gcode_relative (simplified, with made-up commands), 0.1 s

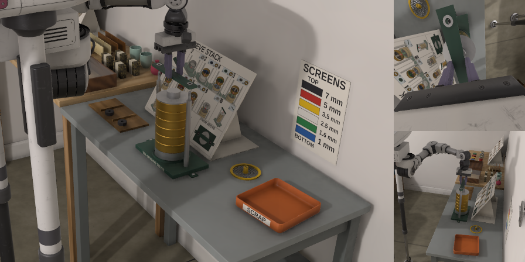R 644 122 284, 0 0 -100, -100 3 0, 27. Base. Camera -329 -1234 959, 55 70 -46, 80 -60 5

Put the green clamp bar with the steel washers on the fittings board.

G91 G1 X0.5 Y4.9 Z4.3 A0.0 B0.0 C0.0 S16.7
